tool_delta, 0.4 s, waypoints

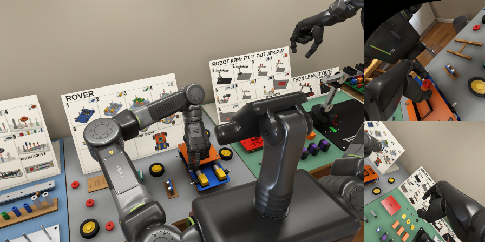R 387 349 768, -1 100 0, -67 -1 74, 17, tips 15 24 124, 15 69 126, 6 44 74, -10 40 66, -21 40 59. L 35 653 573, 0 100 1, -18 0 98, 39, tips 15 -20 124, 23 -74 125, 7 -74 125, -10 -40 66, -22 -40 59. Base. Camera 758, 0 64 77, 100 0 0

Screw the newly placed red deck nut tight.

R501500500500500500501t500500501i500499500m500500500r500500500l500500501 L499500495500501446501t500500500i501499500m500500500r500500500l501501501 B500500500
